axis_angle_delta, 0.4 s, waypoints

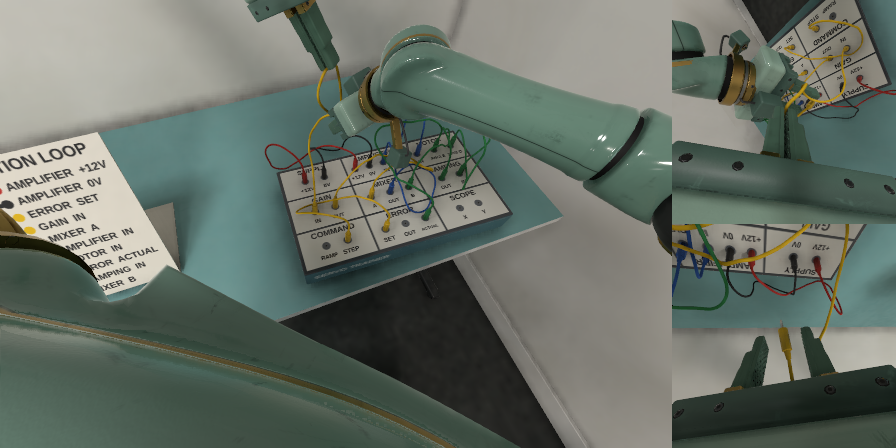R 515 192 246, 34 54 -77, -89 46 -8, 40. L 479 209 373, 9 -47 -88, 8 88 -46, 3. Base. Head 26 60. Camera 133 29 607, 45 21 -87, 43 -90 0

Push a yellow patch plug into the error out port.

right position: 0.4 0.5 -0.4; rotation: 0.90 -0.44 0.00 5.1
left position: 0.0 0.0 0.0; gripper: 0.0
base: 0.0 0.0 0.0
head: -0.1 0.0
